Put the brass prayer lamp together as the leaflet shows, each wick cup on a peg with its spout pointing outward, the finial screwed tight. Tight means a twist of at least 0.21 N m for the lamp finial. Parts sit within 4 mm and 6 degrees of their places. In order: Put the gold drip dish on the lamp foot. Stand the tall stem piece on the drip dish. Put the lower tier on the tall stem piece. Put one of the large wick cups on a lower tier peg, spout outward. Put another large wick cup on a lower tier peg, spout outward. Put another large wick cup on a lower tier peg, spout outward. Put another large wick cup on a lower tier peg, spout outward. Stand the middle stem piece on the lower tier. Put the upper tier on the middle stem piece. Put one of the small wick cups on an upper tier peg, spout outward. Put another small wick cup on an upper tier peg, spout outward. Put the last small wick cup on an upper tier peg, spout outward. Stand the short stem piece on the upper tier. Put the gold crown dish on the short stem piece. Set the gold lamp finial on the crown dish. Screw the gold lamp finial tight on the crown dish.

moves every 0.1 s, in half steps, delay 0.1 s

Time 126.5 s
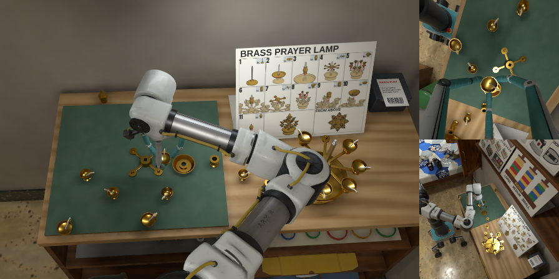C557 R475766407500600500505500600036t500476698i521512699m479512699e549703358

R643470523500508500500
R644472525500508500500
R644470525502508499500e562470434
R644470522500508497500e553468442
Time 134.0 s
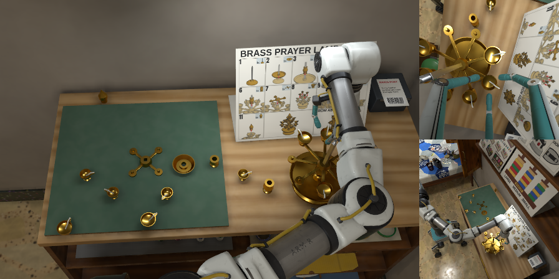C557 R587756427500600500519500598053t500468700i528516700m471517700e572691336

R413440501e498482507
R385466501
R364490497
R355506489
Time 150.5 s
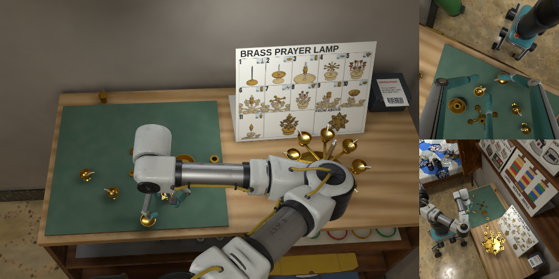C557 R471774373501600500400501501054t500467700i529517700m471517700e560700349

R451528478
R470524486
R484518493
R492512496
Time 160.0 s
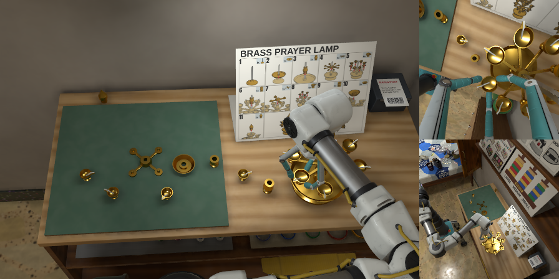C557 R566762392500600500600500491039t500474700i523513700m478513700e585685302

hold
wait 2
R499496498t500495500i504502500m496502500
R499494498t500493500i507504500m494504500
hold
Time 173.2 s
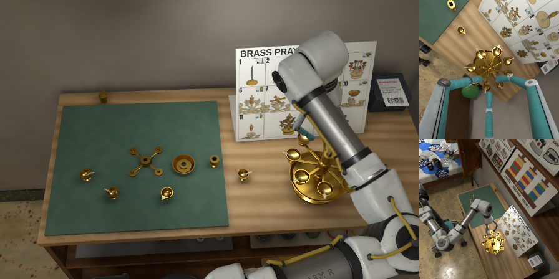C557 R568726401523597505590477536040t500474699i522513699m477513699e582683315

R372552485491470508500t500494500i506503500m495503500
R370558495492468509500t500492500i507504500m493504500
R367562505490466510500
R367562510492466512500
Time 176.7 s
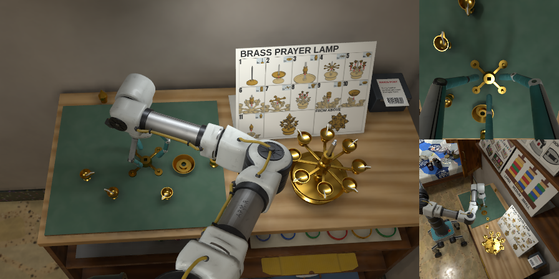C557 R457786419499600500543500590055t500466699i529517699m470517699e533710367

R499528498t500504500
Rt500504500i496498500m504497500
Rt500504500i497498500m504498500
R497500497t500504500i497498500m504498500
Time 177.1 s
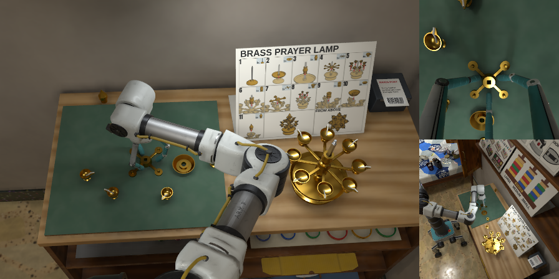C557 R457792419500600500543500590046t500470699i525515699m474514699e532713366

Rt500504500i497498500m504498500
Rt500504500i497498500m504498500
Rt500504500i497498500m504498500
Rt500504500i497498500m504498500
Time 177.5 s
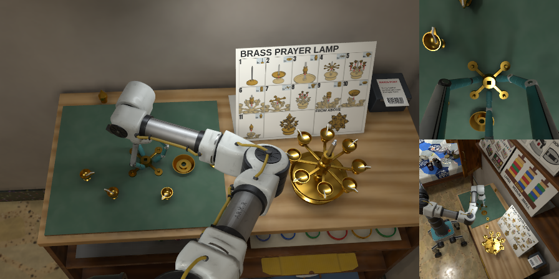C557 R457792419500600500543500590036t500476699i521512699m479512699e532713366

Rt500499500i497498500m504498500
Ri501501500m504498500
Rt500499500m504498500
Rm504498500
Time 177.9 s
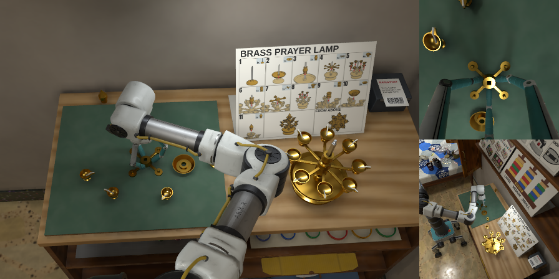C557 R457792419500600501543500590030t500476699i520511699m484509699e532713366

Ri499499500m501499499
Rt500507498i490494497m509495496
Rt500510497i487492496m512493495
R499492498t500510497i487492496m513492495
R499486498t500511497i485491495m515491494e503488503
R499472498t500513496i482490494m518490493
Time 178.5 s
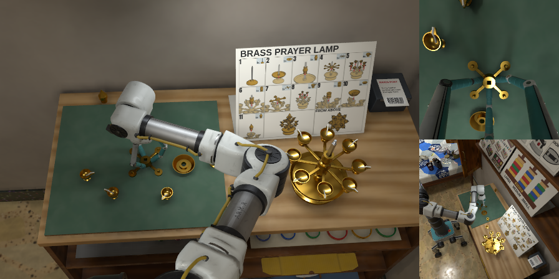C557 R457792419500600500543500590026t500478698i518511699m487507698e532713366

R499460498
R499456498t500514496i485491494m512490495
R497462497t500508499i490494497m509494497
R499472498t500507499i489494497m510495497
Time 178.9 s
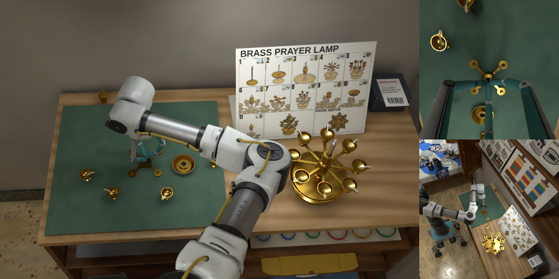C557 R457786420500600501543499590000t500490695i507503695m499500694e533709367

Rt500494504i504503505m495504505
Rt500497504i503503504m496503505
Ri500501503m498502504
Rt500503500i497498500m502499501
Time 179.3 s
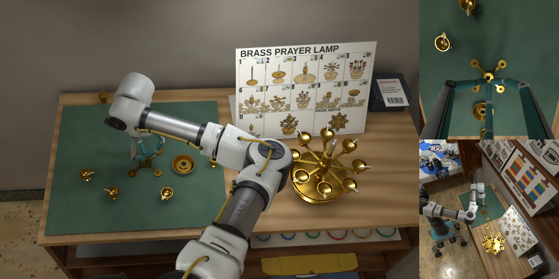C557 R457784419500600501543500590007t500487700i510505699m495502699e533709367

Rt500506500i496497500m503499500
Ri495497500
Rt500505500
R497494497t500495499i505503499m492505499
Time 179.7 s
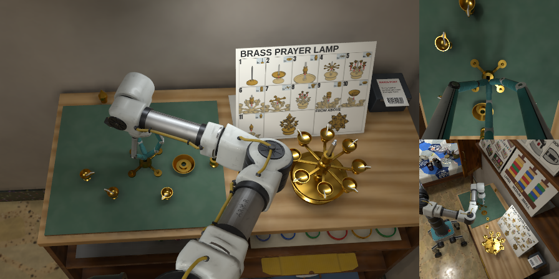C557 R457784419500600500543500590000t500492700i506503700m496502700e533708367

R496490495500502500500t500489499i510507499m488507499
R495490494500504500500t500484500i515509500m484509500
Rt500483500i516510500m484509500
R498496494500504500500t500484500i514508500m486509500
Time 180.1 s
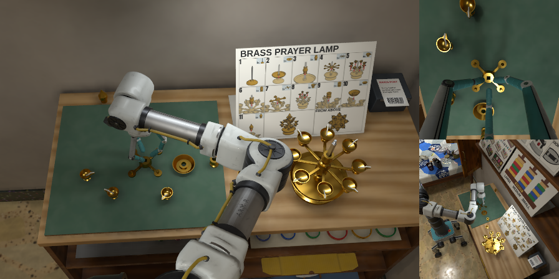C557 R457783419500600500544500590029t500478699i518510700m482510700e533708367

R497500497t500490500
Rm495503500
R499500498
hold
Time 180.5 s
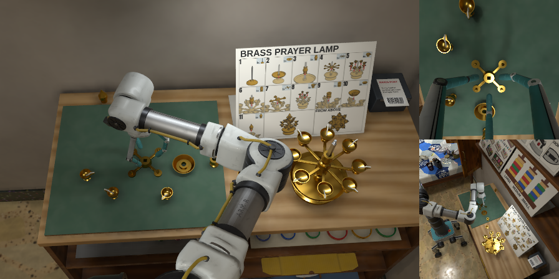C557 R457783419500600500545500589055t500466699i529517700m470517699e533708367

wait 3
R499510498
R499524498
R499538498
R497542497t500503500i497498500m502499500
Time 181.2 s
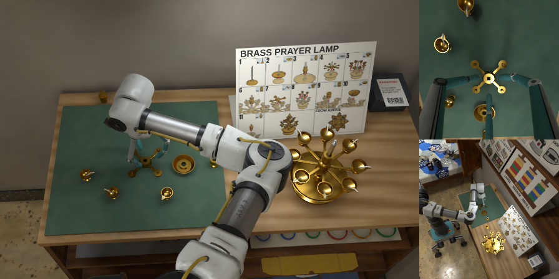C557 R457785419500600500545500589055t500466699i529517700m470517699e533709367

R499538496t500505500i496497500m504497500
R497528497t500505500i496497500
R499514498t500505500i495498500m504498500
Rt500505500i495498500m504498500
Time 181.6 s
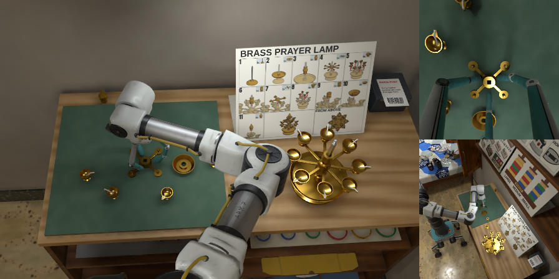C557 R457791419500600500545500589046t500471699i525514700m474515699e532712366

Rt500505500i495498500m504498500
Rt500505500i496497500m504498500
Rt500505500i496497500m504498500
Rt500501500i496497500m504498500
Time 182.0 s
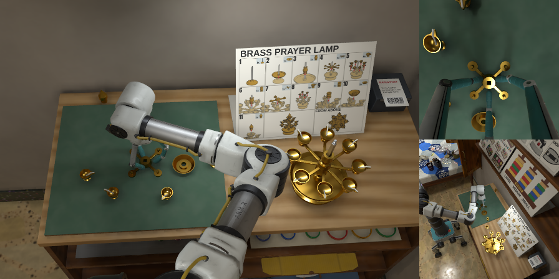C557 R457792419500600500545500589034t500477700i520512700m479512699e532713366

Rt500499500i500499500m504498500
Rm504498500
Ri500500499m504498500
Rm504497500
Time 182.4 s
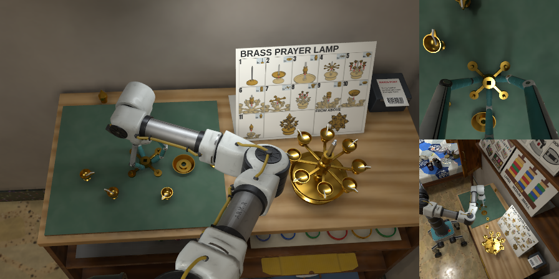C557 R457792419500600500545500589031t500476700i520511700m484510699e532713366

Rm504497500
Rt500501500m501499500
Rt500511497i488493496m512493495
Rt500518494i479488492m520488491
R497492497t500523492i472484489m527484487
R499486498
R499472498t500520493
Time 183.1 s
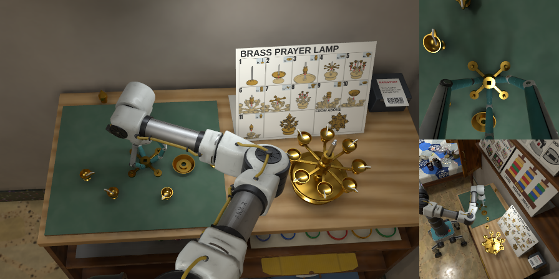C557 R457792419500600500545500589025t500479699i518511699m487508699e532713366

R499460498
R499454498i475483489m524483488e503476507
R497458497t500522492i473482488m526482487
R499470498t500525491i470480486m530480485
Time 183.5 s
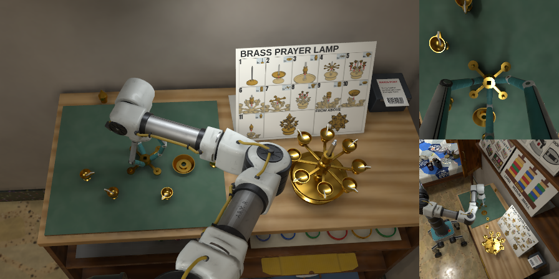C557 R457787419500600500545500589024t500479698i517511699m488508698e533711367

R497482497t500528489i466478483m533478482
Rt500530489i464477482m534477481
hold
Rt500529489
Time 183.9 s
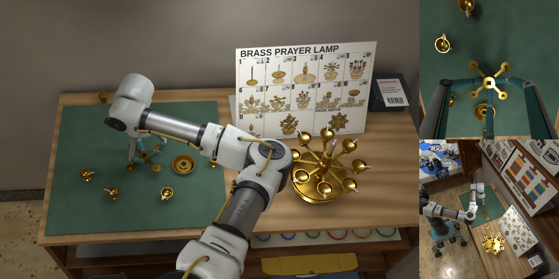C557 R457784419500600500545500589023t500479698i516511698m489508698e533709367

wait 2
R513490497
R533480494i465476482
R568462491500498500500
R595446487500494500500
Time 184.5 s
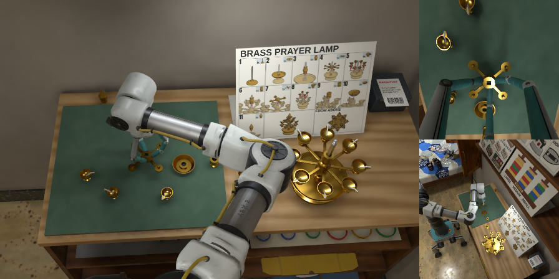C557 R459783419500600500545500589023t500479698i516511698m489508698e534708367

R618436487500488500500
R628432483499480498500e594452444
R634428484499476498500
R634426484499474498500i465476481m533476481
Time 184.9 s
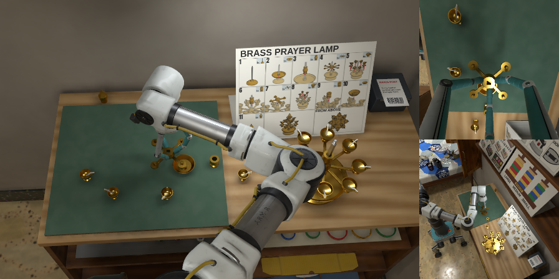C557 R478774417500600500539500592023t500479698i516511698m489508698e547703360

R634428481500474500500
R634428481502474499500
R634428481500474497500
R633426482500472497500
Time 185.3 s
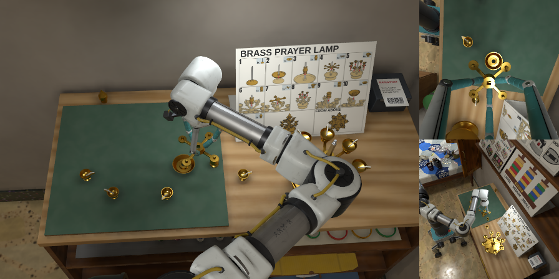C557 R499763415500600501525499597023t500479698i516511698m488508698e561696349

R634426484500472497500i466475482m533476481
R634428484499472498500e553464426
R634428484502474499500e547464428
R633426482502474499500
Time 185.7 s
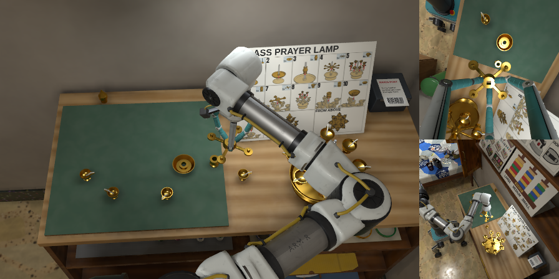C557 R521752413500600501510499599023t500479698i516510698m489507698e571691337

R633428482500474497500
R634426481500474497500
R635428483499474498500
R635428483499476498500
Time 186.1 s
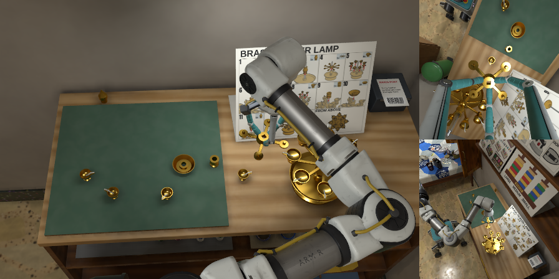C557 R542741410501600502496498600023t500479698i516510698m488507698e577686327

R635430483500482500500
R635434483500488497500
R635442483
R630454482
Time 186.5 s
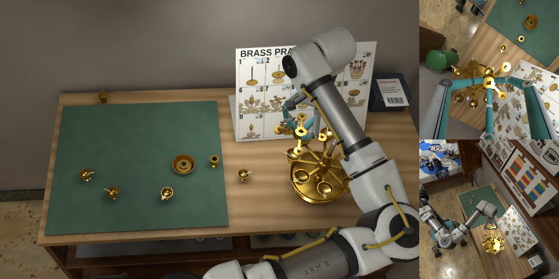C557 R564731408500600502486498599023t500479698i516510698m488507698e580683320

R613476483
R590498487
R556514490
R531520493i467475481m532475481
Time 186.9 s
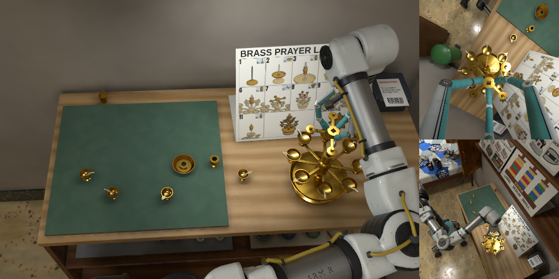C557 R582728406501600502485498599023t500479698i516510698m488507698e581682316

R512518496
R502512496
hold
hold
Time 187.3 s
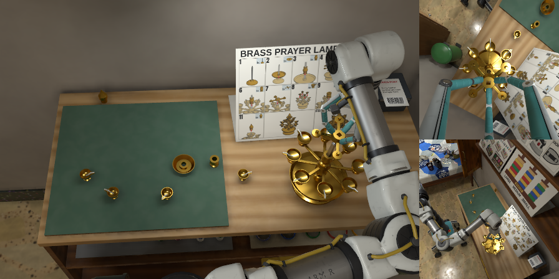C557 R585731406501600502485498599023t500479698i516510698m488506698e582683315

hold
R496496498
hold
Ri468475482
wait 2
R496502498500498500500
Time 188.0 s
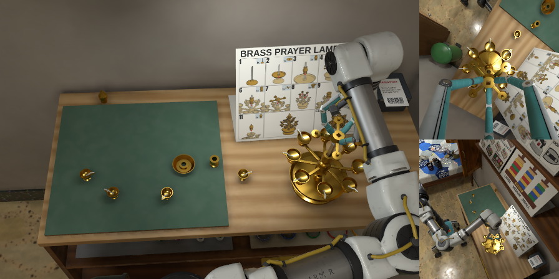C557 R585731406501600502485498599023t500478698i516509698m488506698e582683315

R496508498498496501500
R496516498498494501500
R496518498
R496518498500498500500
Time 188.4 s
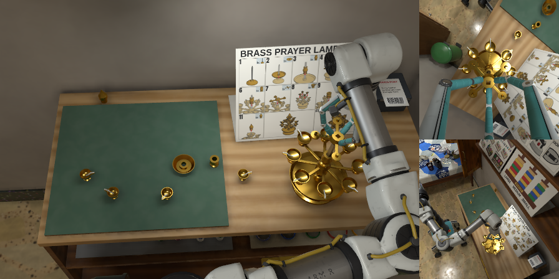C557 R585733406501600502484499599023t500478698i516509698m488506698e582683315

R497518497
R497520497
R497520497
R497520497
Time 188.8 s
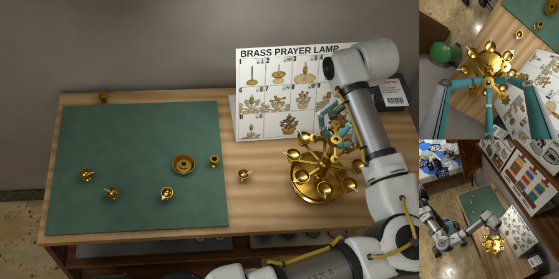C557 R585737406501600501483499598023t500478698i516509698m488506698e582684314

R497518497
Ri469474483m532476482
R497506497
hold
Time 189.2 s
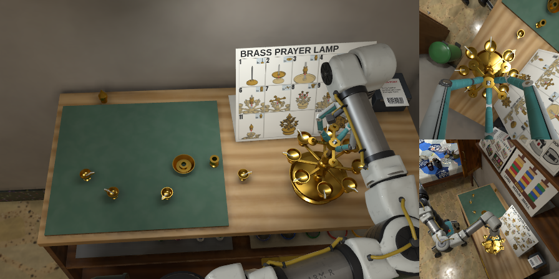C557 R585740406501600502483499598023t500478698i516509698m488506698e582684314

hold
hold
R497506497
R497518497
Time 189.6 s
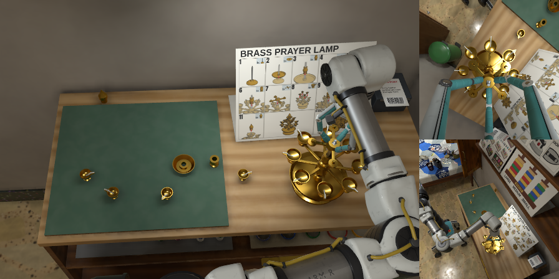C557 R585741406501600502483499598023t500478698i516509698m488506698e582684314

R497534497
R497544497
R497542497
R496534495
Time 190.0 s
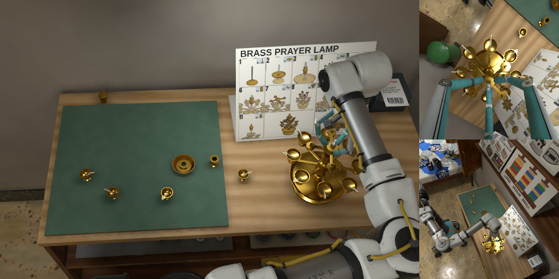C557 R585747406501600501483499598023t500478698i516509698m488506698e583685313

R496522495
R496514495
hold
hold
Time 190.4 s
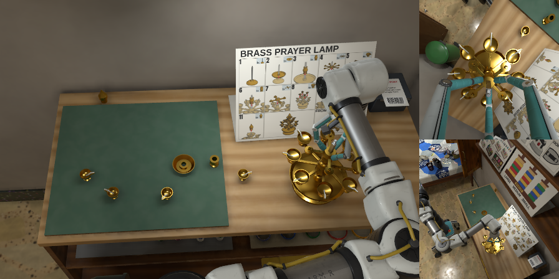C557 R585751406501600502483499599023t500478698i516509698m488506698e583686313

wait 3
Rt500516495i484487493m516487492
Rt500500501i500500501m500500501
R497494497t500499500i501500500m499500500
Rt500499500i501500500m499500500
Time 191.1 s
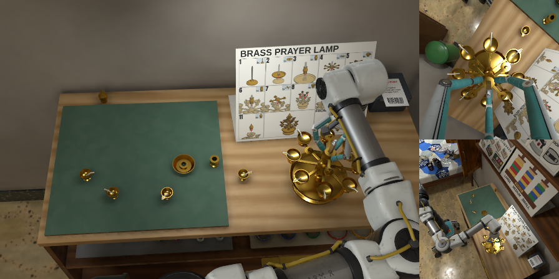C557 R585751406501600502483499599026t500477699i517510699m487507699e583686312

Rt500498499i501500499m499500499
Rt500498499i502500499m499500499
Rt500491500i508504500m488506500
Rt500493501m487507501
Rt500496501i506504501m490506501
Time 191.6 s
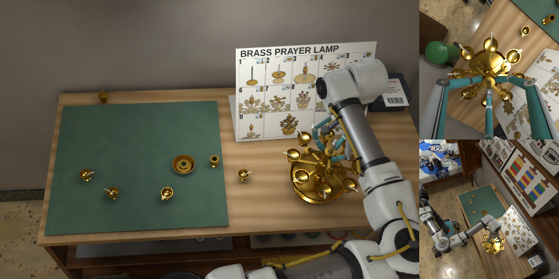C557 R585751406501600501483499598034t500473698i521512698m483509699e583686313

Rt500500501
R497488497m499501500
R497472497
R484456503500498500500e498492510
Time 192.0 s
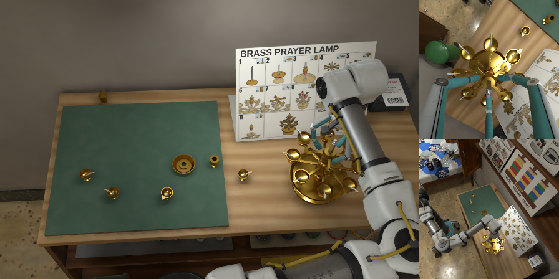C557 R585751406501600501483499598049t500469699i526515699m473515699e583686313

R460444512e493490523
R428448522500494500500
R399458531498488501500
R377484530498484501500
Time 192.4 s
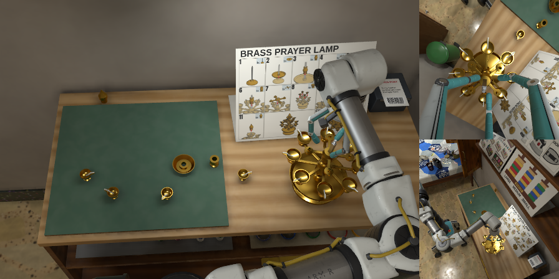C557 R580744408501600502482498598049t500469700i526515699m473515699e582684315

R368518522498482501500
R370554511498482501500
R376582500498482501500
R386598492498484501500
